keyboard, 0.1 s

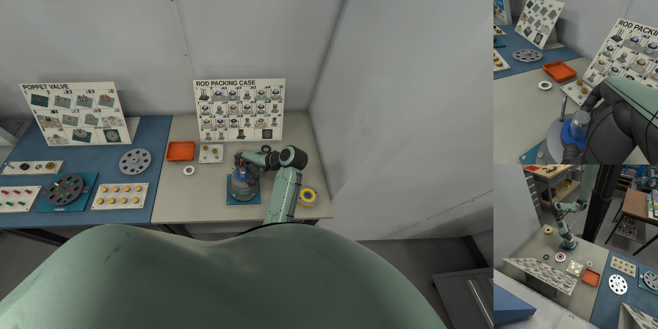R -18 750 417, -36 91 -20, -52 -2 85, 28, tips 22 24 129, 22 88 131, 8 54 76, -13 52 68. Base. Head 34 58. Camera 878, 0 85 53, 100 0 0

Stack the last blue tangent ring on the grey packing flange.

> x2 thumb 0 -5 1 index -1 5 1
